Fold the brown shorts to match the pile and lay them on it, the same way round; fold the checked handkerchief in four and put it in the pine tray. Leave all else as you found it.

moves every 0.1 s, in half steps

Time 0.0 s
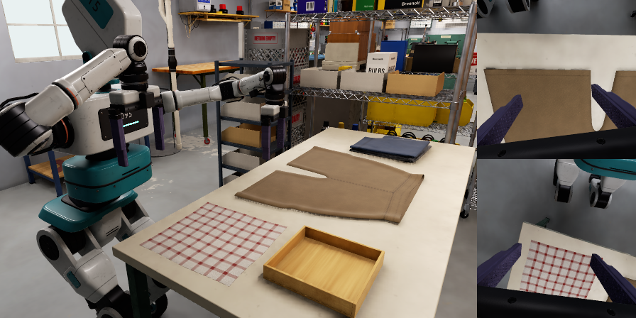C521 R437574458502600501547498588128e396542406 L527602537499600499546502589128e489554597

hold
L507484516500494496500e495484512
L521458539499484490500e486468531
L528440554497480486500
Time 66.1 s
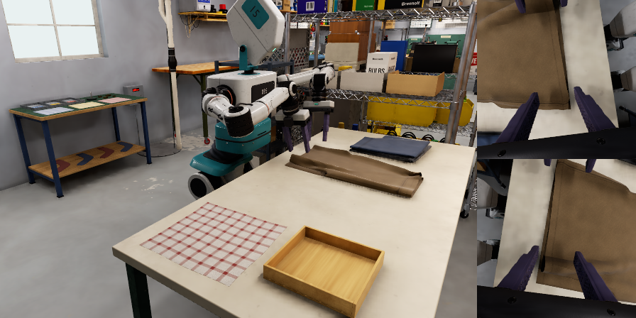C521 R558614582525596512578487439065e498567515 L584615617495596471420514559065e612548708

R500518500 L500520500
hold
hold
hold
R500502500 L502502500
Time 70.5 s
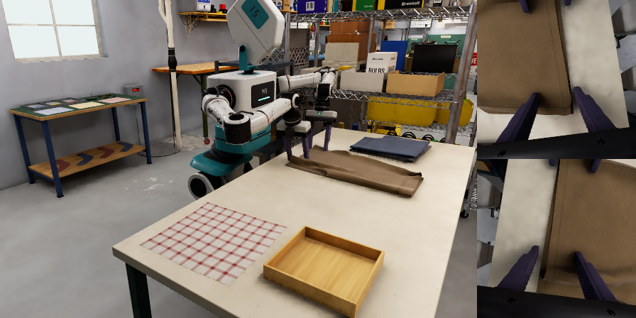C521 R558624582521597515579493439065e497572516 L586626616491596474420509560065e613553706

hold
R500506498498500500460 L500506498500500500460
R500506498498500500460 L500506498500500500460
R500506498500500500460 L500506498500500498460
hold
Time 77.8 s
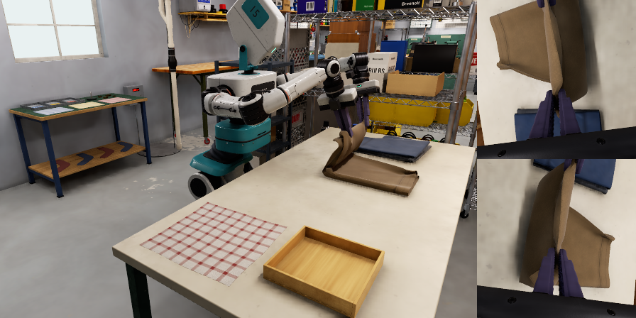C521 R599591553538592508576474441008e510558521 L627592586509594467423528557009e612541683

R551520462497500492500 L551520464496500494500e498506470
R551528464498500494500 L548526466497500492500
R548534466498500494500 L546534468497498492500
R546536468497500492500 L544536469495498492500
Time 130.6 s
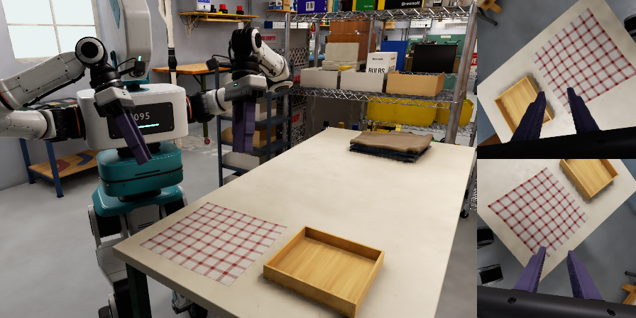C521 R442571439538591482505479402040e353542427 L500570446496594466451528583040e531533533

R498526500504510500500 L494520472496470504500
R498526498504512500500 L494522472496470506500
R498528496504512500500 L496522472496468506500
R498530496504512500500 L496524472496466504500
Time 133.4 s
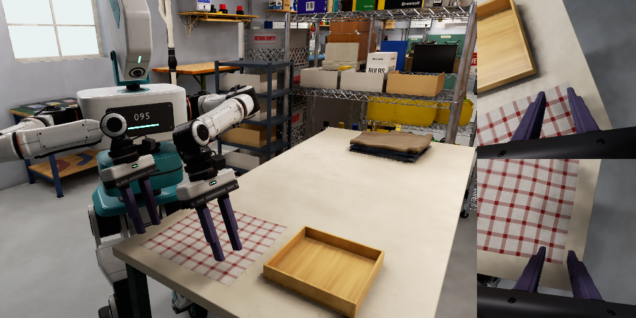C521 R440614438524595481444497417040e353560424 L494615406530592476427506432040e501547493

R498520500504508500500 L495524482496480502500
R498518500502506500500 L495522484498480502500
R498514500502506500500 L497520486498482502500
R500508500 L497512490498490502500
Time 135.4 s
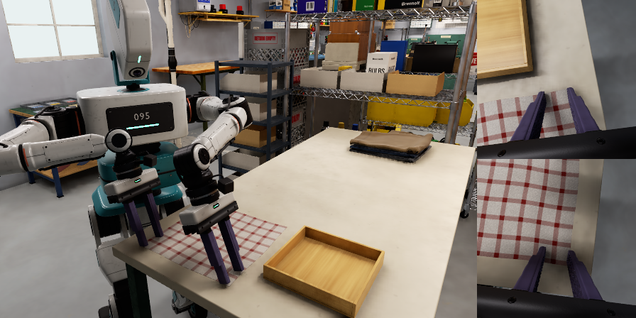C521 R441625440523595481439499421040e354565424 L496626403532592479441502420040e496554489

R500500500 L500500500
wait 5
R500502500 L500502500
R500504500 L500504500
L500506500
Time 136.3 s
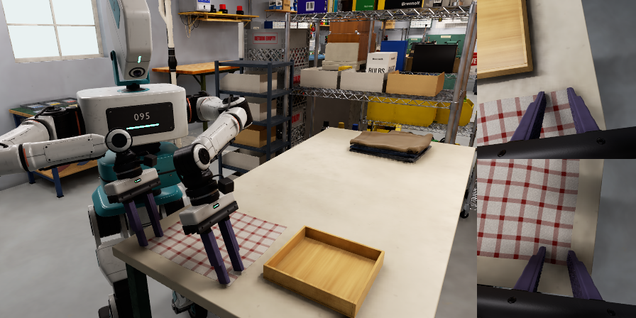C521 R441625440523596481439499421040e355566424 L496626403532592479441502420040e496554489

R498506500 L500508500
hold
R500508500500500502500
hold
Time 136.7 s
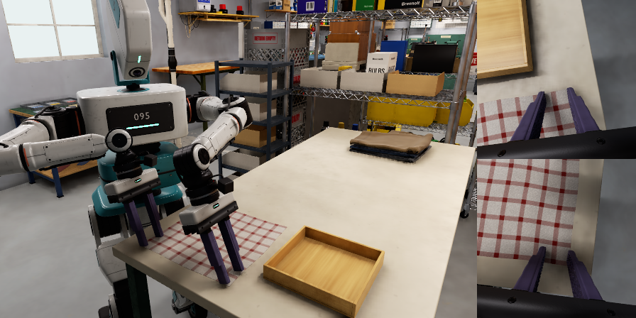C521 R441625440523595481439499421040e355566424 L496626403532592479441502420040e496554489

L500510500500500500500
hold
hold
R498508500500500500490 L500510500502500500490
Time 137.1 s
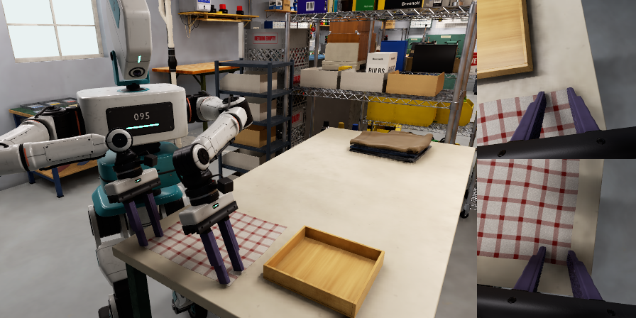C521 R441625440523595481439499421040e355566424 L496626403532592479441502420040e496554489

R498506500500500500490 L500508500502500500490
R500508500500500502490 L500508500500500500490
R500508498500500502490
R498506498502500502490
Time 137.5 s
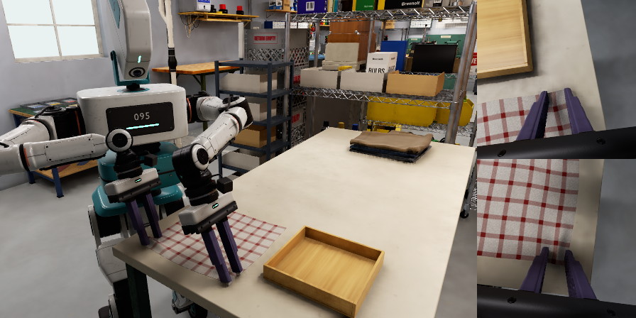C521 R441625440523595481439499421030e355566424 L496626403533592478441502420030e496554489

R498506498502500500490 L502508500502500502490
R500508498500500500490 L502508500502500502490
R500508500500500502490 L502508500502500500490
R500506500500500502493 L500510500500500500490
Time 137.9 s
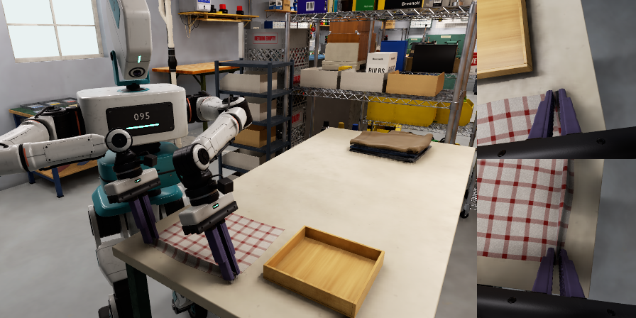C521 R441625440523596481439499421005e355566424 L496626403532592479441502420010e496554489

R498508500500500502495 L500508500500500500495
L502508500502500500495
hold
hold
R500506500 L502510502
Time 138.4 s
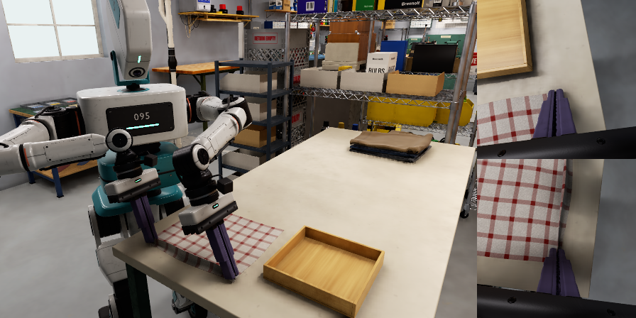C521 R441625440523595481439499421002e355566424 L496626403532592479441502420002e496555489

hold
R498508500 L502508500
hold
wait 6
L502510502
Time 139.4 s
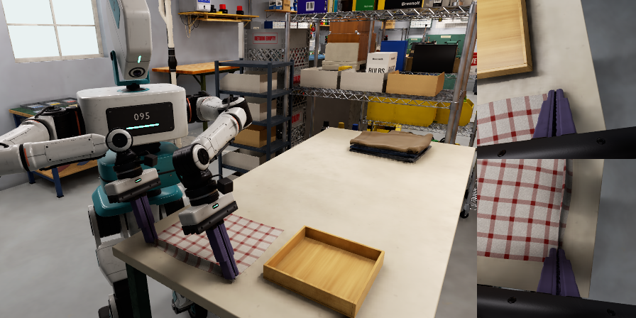C521 R441625440523595481439499421002e355566424 L496626403532592479441502420002e496555489

hold
L502508500
hold
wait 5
L502510502
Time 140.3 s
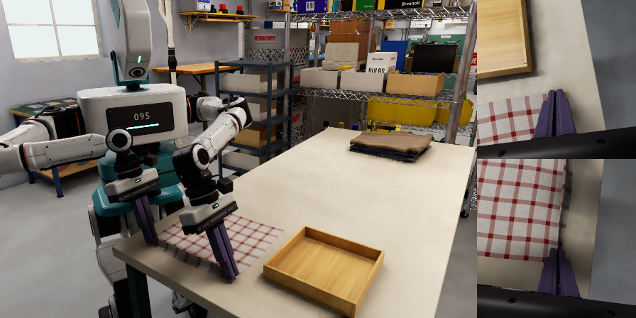C521 R441625440523595481439499421002e355566424 L496626403532592479441502420002e496555489

hold
L502508500
hold
hold
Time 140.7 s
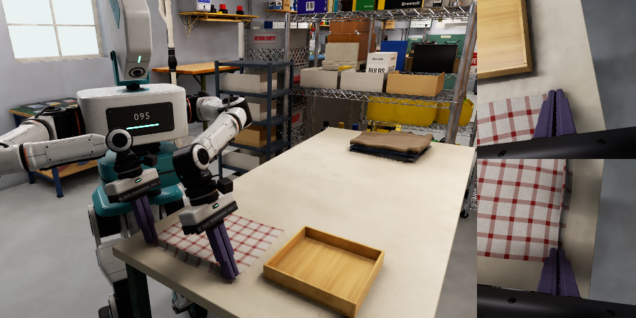C521 R441625440523595481439499421002e355566424 L496626403532592479441502420002e496554489

hold
hold
hold
L502510502
hold
hold
L502508500
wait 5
L502510502
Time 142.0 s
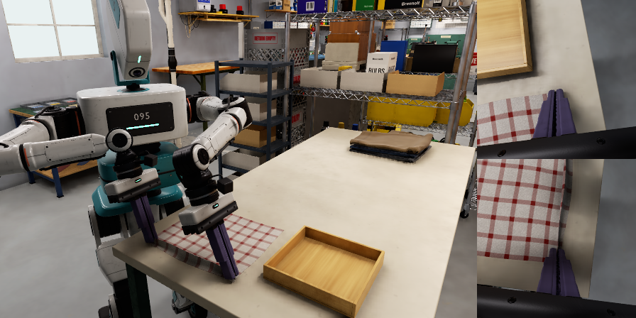C521 R441625440523595481439499421002e355566424 L496626403532592479441502420002e496555489

hold
hold
L502508500
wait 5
R500502500 L502504502
R500496502502500502500 L502498504500500502500
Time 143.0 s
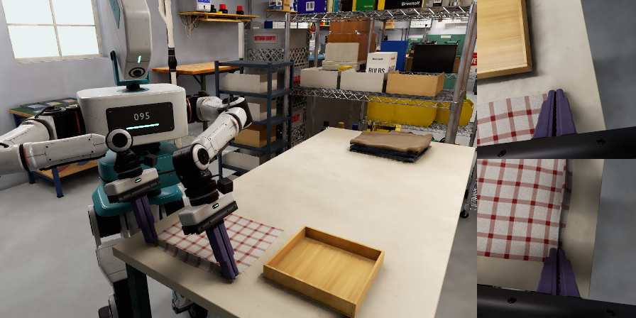C521 R441625440522596481439499421002e355566424 L496626403532592479441502420002e496554489

R502488504 L504490506498500502500
R507478508500500502500 L505482508496500502500
R509472511 L505474512496500502500
R509468513498500504500 L509468513496500502500
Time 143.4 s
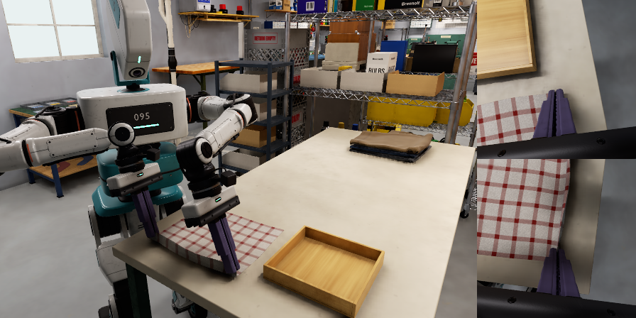C521 R442620441521596482439498421002e358563424 L497622404530592477441499420002e500552492

R511466515498500504500 L511466517496500504500
R513466519498500504500 L512466521496500504500
R518468525498500504500 L512466525494500504500
R520468529498500504500 L512466529494500504500
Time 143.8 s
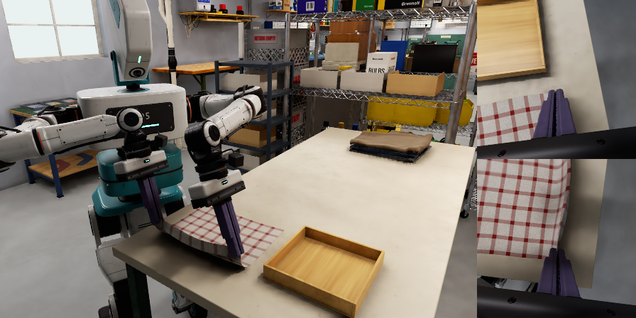C521 R445613446518596480439496421002e365558424 L499615409528592473441495420002e508547498

R522470532498500506500 L517468533494500504500
R523476534 L521472535496500504500
R523482536500500504500 L523478536496500504500
R521486537498500504500 L525482536494500506500
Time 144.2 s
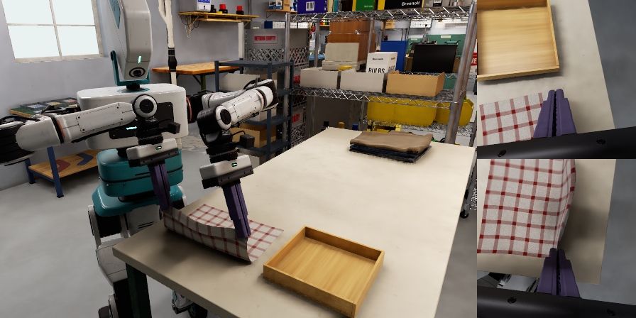C521 R450607453515597480439493421002e376554426 L503609416525592469441490420002e517543506

R523488538498500504500 L527488536494500506500
R523492540498500504500 L527494538496498504500
R523500540500500504500 L525500540496500504500
R525504538500500504500 L525504540494500504500
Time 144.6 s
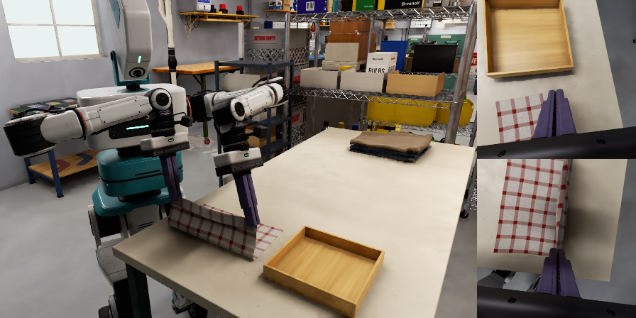C521 R454606462512597479440490421002e386551430 L509607425522591465441484421002e526543517

R525508538498500504500 L525510538494500504500
R523514538498500504500 L523516536494500504500
R521520537498500504500 L523520534494500504500
R519524535498500504500 L522524532496500504500
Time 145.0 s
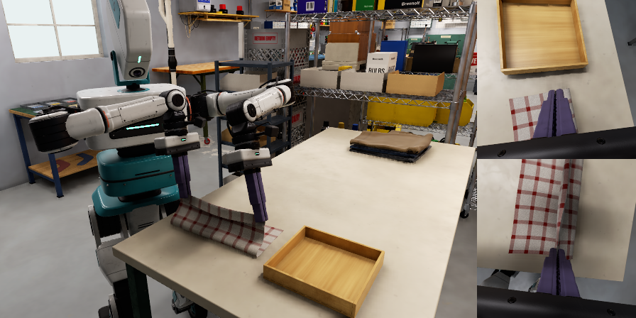C521 R460609470508597478440487421002e397551435 L514610433519590461442478422002e533546528

R516526531498500504500 L520528529496500504500
R514526525500500504500 L518530525496500504500
R514524521 L514528521496500504500e512510531
R509524517500500502500 L511524517496500502500
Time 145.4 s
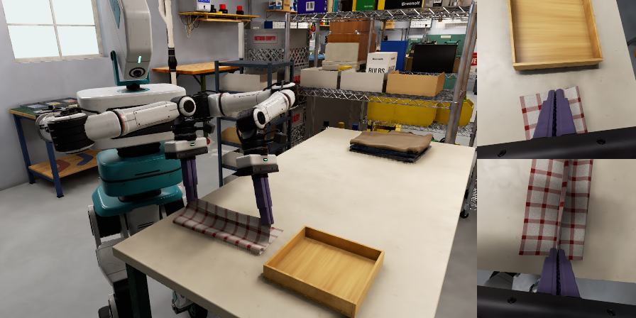C521 R463614476505597477440485421002e403553439 L518616438516589458443474422002e537550536

R507520512 L509518511
R505514510500500502500 L507516510498500502500
R502508506
hold
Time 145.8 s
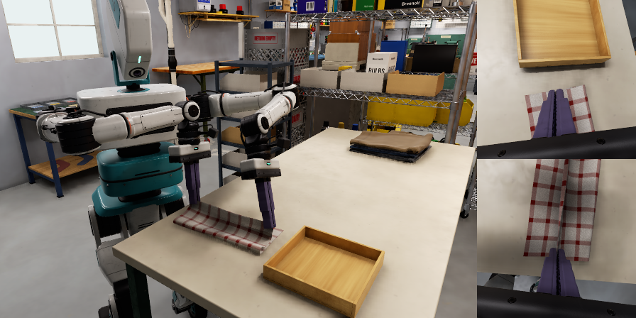C521 R464617478504597477440484422002e406554440 L519619440515589456443472423002e538552540

L500500500
hold
R500500500
R502506502498500500500 L502504502498500500500
R504512504498500502500 L504510504
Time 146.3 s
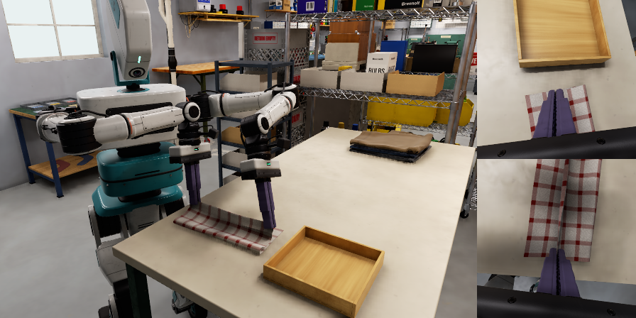C521 R464618478504597476440483422002e406554441 L520620441515588456443471423002e538552540

R508516505 L505514508498498502500
R508518505498502502500 L503516508496498502500
R507516508 L502516506
R505514508 L502512506498500500500
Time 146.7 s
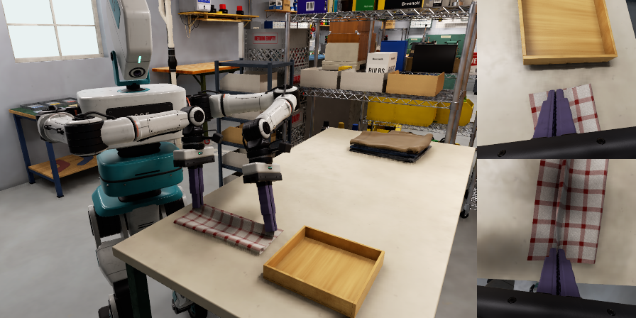C521 R466622480502597475440481422002e409556443 L520623442514588454444469423002e539554543

R502508504 L500506502
hold
hold
hold
R502498502500500502540 L502500502498500502540
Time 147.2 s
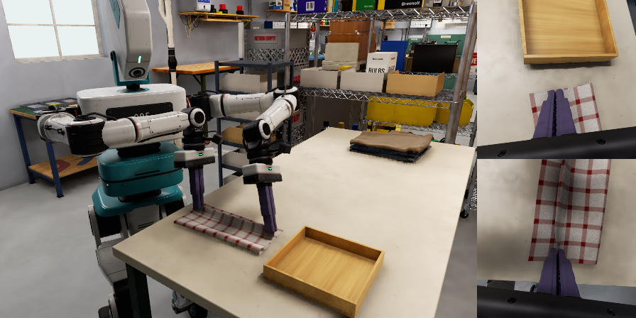C521 R466622480502597475440481422002e410556443 L520623442514587454444469423002e540554543

R502498502500500502540 L502500502498500502540
R502498504500498500540 L502498504500502502540
R504498506500498500535 L502498506500502500540
R509496511502500498500 L509496511500500500540
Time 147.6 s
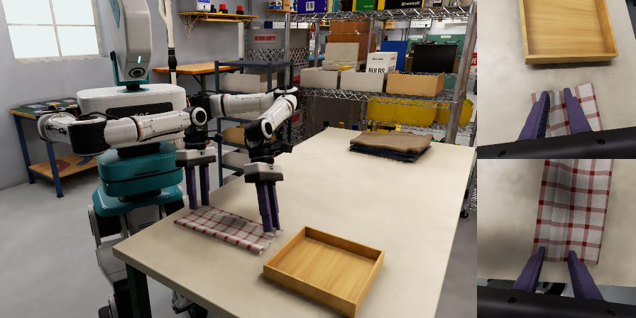C521 R467622481502597475441481422042e411556444 L521623443513587453444467424038e540555545

R511496515506500496500 L511494517500500500522
R511494517508500495500 L513492519
R511492515508500495500 L513490519
R511488513510500493500 L511484517502500500500
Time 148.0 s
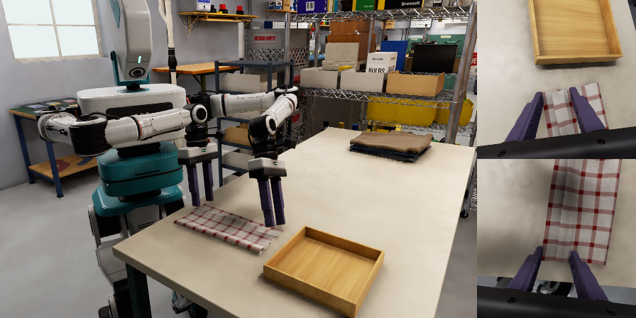C521 R470620485505598481440488421050e411557444 L524621447513587453444468424050e541555550

R507480508511500491500 L505478516504500498500
R502472504511500491500 L499472512504500498500
R502470504510500493500 L497470510504500498500
R502480502506500496500 L498480506
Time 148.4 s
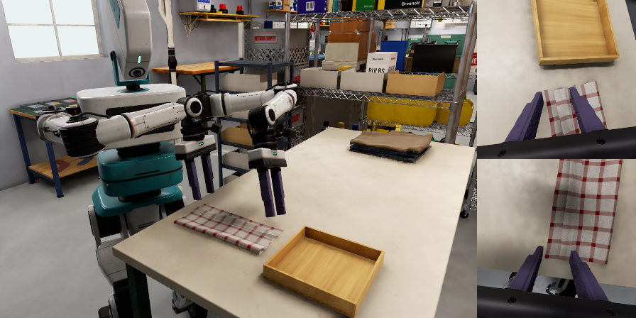C521 R470615486511599488439497420050e407556441 L524615450514588455443470423050e541553552

hold
hold
hold
R495504492502500502460 L495504492508500497460
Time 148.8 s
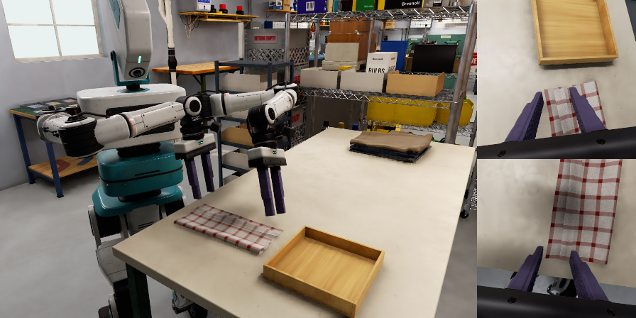C521 R470614485511599489440498420050e407556441 L524615450515589456443471423050e541552552

R491510485502500502460 L493510483518500497460
R488512479502502500460 L492512477524502496460
R487514481502502500473 L492514479528502498500e478478427
R489516485502500502500 L493516483526502496471
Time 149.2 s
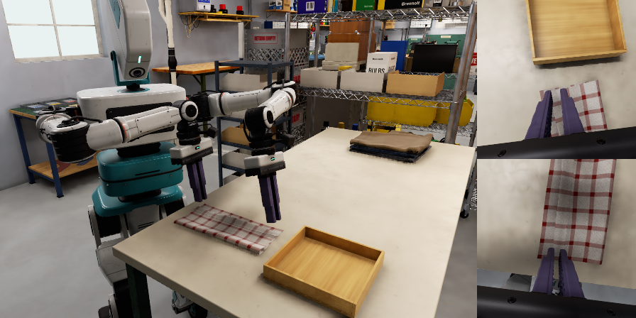C521 R468617481511599491439499421009e403558438 L522618446516595473442487420009e537549538

R491518485 L493518484524502496500
R493516486500500502500 L493518488520500497500
R493516490 L493516490514500497500
R496514494502500502500 L494514494510500497500
